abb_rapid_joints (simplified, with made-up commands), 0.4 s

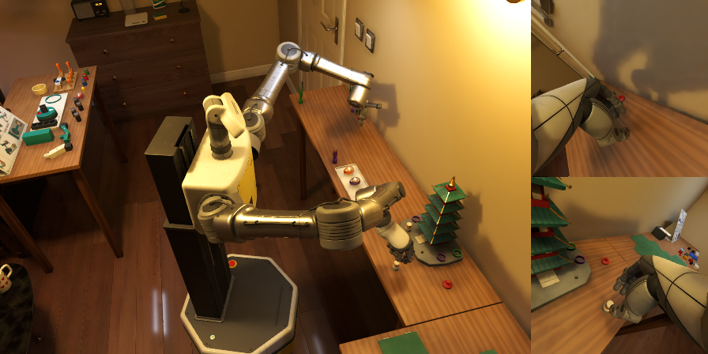R joints 109 43 -108 99 -106 73 -54, 635 -108 864, 8 9 -99, 75 -66 0, 27, tips 15 29 134, 25 72 135, 7 73 135, -11 44 71. L joints 88 97 -99 97 -116 82 -72, 520 624 872, 3 7 -100, -8 -99 -7, 27, tips 15 -29 134, 26 -72 135, 7 -72 135, -11 -43 71. Torso joints 584. Base. Camera 424 -972 1995, -17 71 -68, 98 16 -8
T_ROB_R: MoveAbsJ [109.2,43.4,-108.1,99.4,-106.4,73.3,-54.2], v10, fine, tool0;
T_ROB_R: g_MoveTo 27.4;
T_ROB_R: Set_thumb [15.0,28.9,134.2];
T_ROB_R: Set_index [25.4,72.4,135.1];
T_ROB_R: Set_middle [7.0,72.6,135.3];
T_ROB_R: Set_ring [-10.8,43.6,70.9];
T_ROB_L: MoveAbsJ [87.7,97.3,-99.0,97.0,-115.9,82.5,-72.3], v10, fine, tool0;
T_ROB_L: g_MoveTo 27.2;
T_ROB_L: Set_thumb [15.0,-28.7,133.8];
T_ROB_L: Set_index [26.0,-72.2,135.4];
T_ROB_L: Set_middle [6.7,-71.9,135.1];
T_ROB_L: Set_ring [-10.7,-43.1,70.9];
Set_torso [584.0];
Set_base [0.0,0.0,0.0];

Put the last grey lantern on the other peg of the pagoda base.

T_ROB_R: MoveAbsJ [109.3,43.5,-108.1,99.4,-106.3,73.3,-54.4], v10, fine, tool0;
T_ROB_R: g_MoveTo 27.9;
T_ROB_R: Set_thumb [14.9,28.3,134.1];
T_ROB_R: Set_index [25.2,73.0,135.6];
T_ROB_R: Set_ring [-10.8,43.6,71.0];
T_ROB_L: MoveAbsJ [87.5,98.1,-103.6,81.8,-113.9,73.5,-84.0], v300, fine, tool0;
T_ROB_L: g_MoveTo 27.7;
T_ROB_L: Set_thumb [15.5,-28.7,133.9];
T_ROB_L: Set_index [25.8,-72.8,135.4];
T_ROB_L: Set_middle [6.7,-71.7,135.7];
T_ROB_L: Set_ring [-10.7,-43.1,71.0];
Set_torso [582.9];
